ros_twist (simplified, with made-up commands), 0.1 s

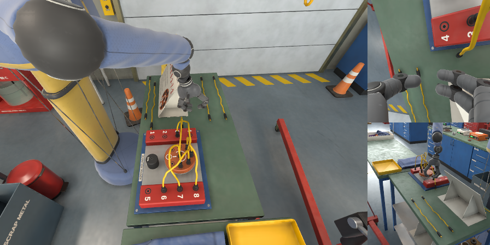R 723 -118 162, 24 14 -96, -97 -2 -24, 28, tips 0 -26 159, 15 25 160, -15 24 160. Base. Camera 793 -788 808, -13 65 -75, 98 18 -1

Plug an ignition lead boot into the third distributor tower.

twist: {linear: {x: 0.119, y: 0.078, z: -0.088}, angular: {x: -0.60, y: 0.27, z: 0.14}}
gripper: {position: 0.028}
thumb: {thumb_x: 0.000, thumb_y: 0.000, thumb_z: 0.000}
index: {index_x: 0.000, index_y: 0.000, index_z: 0.000}
middle: {middle_x: 0.000, middle_y: 0.000, middle_z: 0.000}
cmd_vel: {linear: {x: 0.000, y: 0.000}, angular: {z: 0.00}}
